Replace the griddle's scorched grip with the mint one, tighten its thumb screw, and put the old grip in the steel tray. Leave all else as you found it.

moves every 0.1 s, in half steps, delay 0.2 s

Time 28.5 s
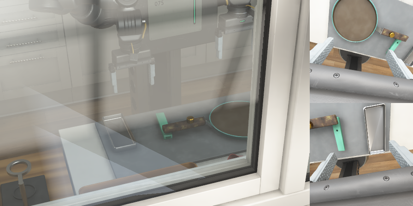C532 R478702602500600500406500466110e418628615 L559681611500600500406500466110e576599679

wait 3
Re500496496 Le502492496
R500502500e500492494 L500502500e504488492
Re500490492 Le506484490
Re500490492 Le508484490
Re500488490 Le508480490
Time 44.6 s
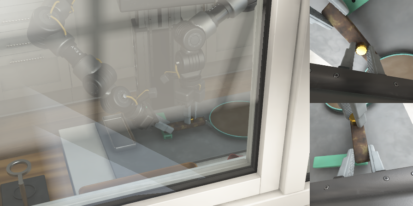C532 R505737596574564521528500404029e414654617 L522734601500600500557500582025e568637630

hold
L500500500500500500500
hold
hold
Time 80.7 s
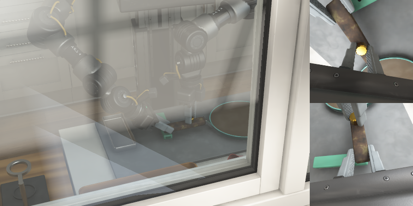C532 R505737596574564521528500404029e414655617 L522734601500600499544500590023e570643630

L500500500500468500500
L500500500498466500500
L500500500498466500500
L500500500500466502500
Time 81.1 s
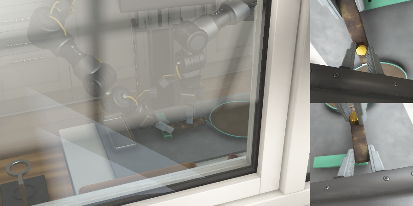C532 R505737596574564521528500404029e414655617 L522734601500600499522500598023e570645630

L500500500500468502500
L500500500500468500500
L500500500500468500500
L500500500500468500500
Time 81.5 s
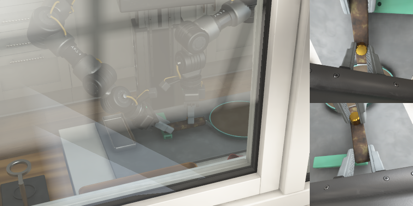C532 R505737596574564521528500404029e414655617 L522734601500600499499501600023e571647631

L500500500500466500500
L500500500498466500500
L500500500498470500500
L500500500500482500500
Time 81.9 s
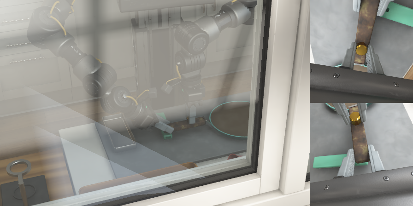C532 R505737596574564521528500404029e414655617 L522734601500600499476501597023e571648631

hold
hold
L500500500500494500500
L500500500500466502500
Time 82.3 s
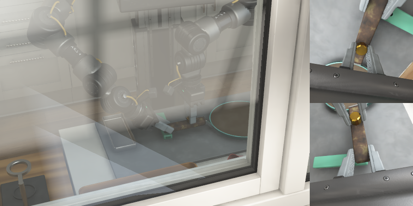C532 R505737596574564521528500404029e414655617 L522734601500600499465501594023e571649631

L500500500500440502500
L500500500500426500500
L500500500500422500500
L500500500498422500500
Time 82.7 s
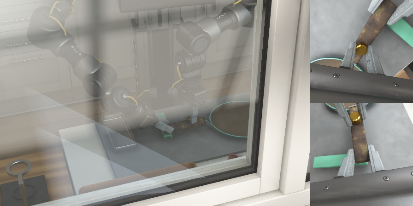C532 R505737596574564521528500404029e414655617 L522734601500600499441500581023e571651631

L500500500498422500500
L500500500500424502500
L500500500500424502500
L500500500500430500500
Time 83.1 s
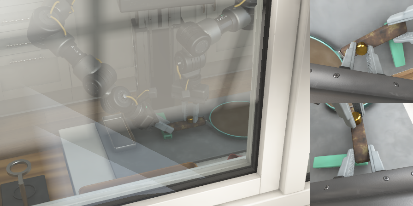C532 R505737596574564521528500404029e414655617 L522734601500600499407501538023e571653632

L500500500500456500500
hold
hold
L500500500500500500500
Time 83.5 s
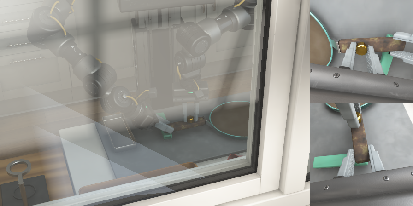C532 R505737596574564521528500404029e414655617 L522734601500600499400500499023e571653632

hold
L500498500
hold
L500496500e502486498
L500500500
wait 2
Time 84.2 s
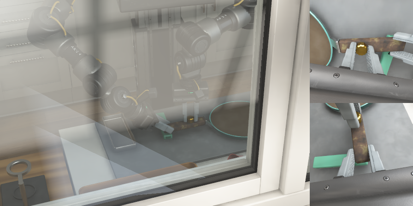C532 R505737596574564521528500404029e414655617 L522734601500600500400500499023e571652632

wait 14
L500500500500500500513
hold
hold
hold
hold
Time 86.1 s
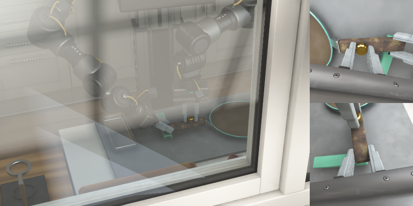C532 R505737596574564521528500404029e414655617 L522734601500600500400500499031e571652632

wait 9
L500500500500514500500
L500500500500538500500
L500498502500558500500
L500498502500566500500
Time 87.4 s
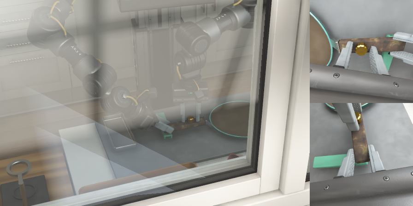C532 R505737596574564521528500404029e414655617 L522734601500600500400500502036e571651632

L500500500500566498500
L500500500500566498500
L500500500500566500500
L500498500500566500500
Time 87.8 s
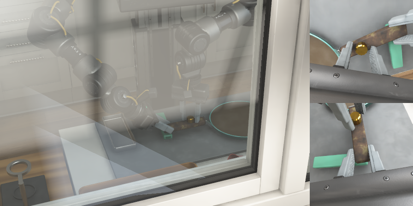C532 R505737596574564521528500404029e414655617 L522734601501600499410501544036e571649631

L502500500500566500500
L500500500500566500500
L502500500500566498500
L500498500500566498500
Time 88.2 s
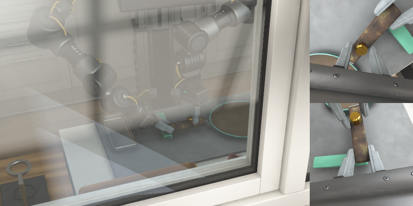C532 R505737596574564521528500404029e414655617 L522734601500600499439501579036e571647631

L498500500500566500500
L498500502500566500500
L500500502500566500500
L500498500500566498500
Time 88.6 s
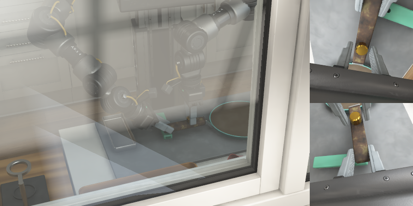C532 R505737596574564521528500404029e414655617 L522734601501600499481501598036e570644630

L500500500500566500500
L500500500500566500500
L500500500500566500500
L498498500500566498500
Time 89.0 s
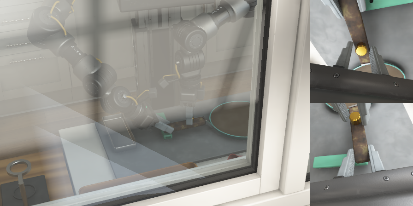C532 R505737596574564521528500404029e414655617 L522734601500600499527501596036e570642630

L498498500500566498500
L500498500500566500500
L502500500500566500500
L502500502500566500500
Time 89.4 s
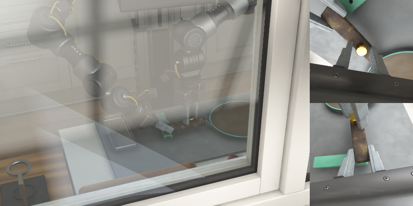C532 R505737596574564521528500404029e414655617 L522734601501600498568501574036e569639630

L500500500500566500500
L500500500500566498500
L500500500500566498500
L500498500500552500500
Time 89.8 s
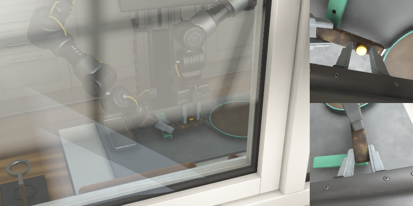C532 R505737596574564521528500404029e414655617 L522734601500600498594501535036e568635629

L502498500500528500500
hold
hold
hold
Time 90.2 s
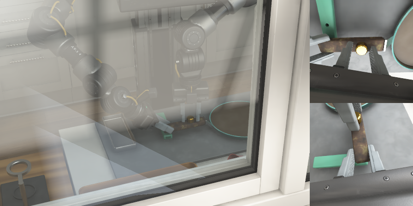C532 R505737596574564521528500404029e414655617 L522734601500600498600500501036e567633629

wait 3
L500500502500500500497
hold
hold
L500500500500500500497
hold
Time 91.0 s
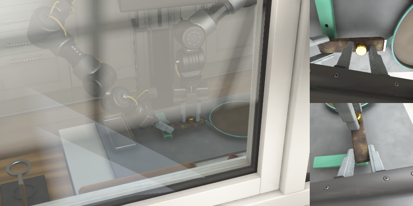C532 R505737596574564521528500404029e414655617 L522734601500600498600500501033e567633629

L500500500500500500497
hold
L500500500500500500497
hold
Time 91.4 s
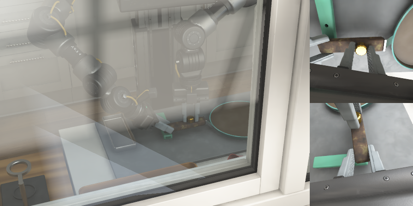C532 R505737596574564521528500404029e414655617 L522734601500600498600500501027e567633629

L500500500500500500497
hold
L500500500500500500497
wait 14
L500500500500482500500
L500500500500450502500
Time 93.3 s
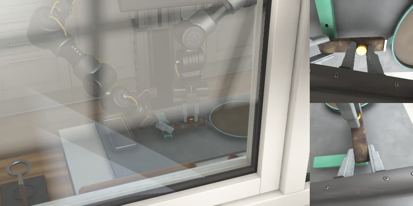C532 R505737596574564521528500404029e414655617 L522734601500600498600500501023e567633629

L500500500500424502500
L500500500500416502500
L500500500500414500500
L500500500500414500500
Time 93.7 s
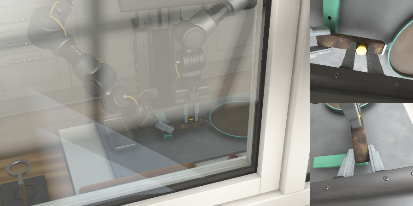C532 R505737596574564521528500404029e414655617 L522734601500600499596500529023e568635629

L500500500500414502500
L500500500498416502500
L500500502498416502500
L500500502500414500500
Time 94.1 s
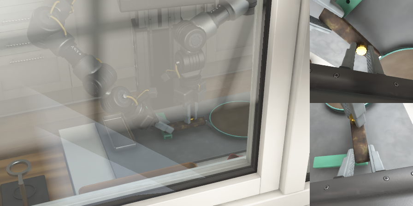C532 R505737596574564521528500404029e414655617 L522734601501600499562500578023e569640630

L500500502500414502500
L500500500500414502500
L500500500500414502500
L500500500500416500500
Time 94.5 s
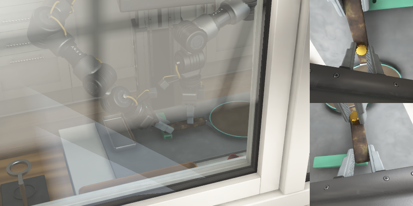C532 R505737596574564521528500404029e414655617 L522734601501600499507501600023e570645630

L500500500500416500500
L500500500500416500500
L500500500498414502500
L500500500498414502500
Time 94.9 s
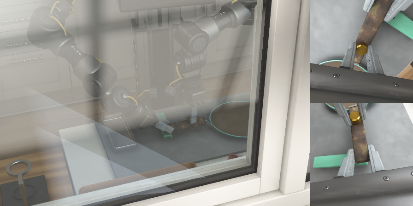C532 R505737596574564521528500404029e414655617 L522734601501600499450501587023e570649631

L500500500500414502500
L500500500500416500500
L500500500500416500500
L500500500500432500500
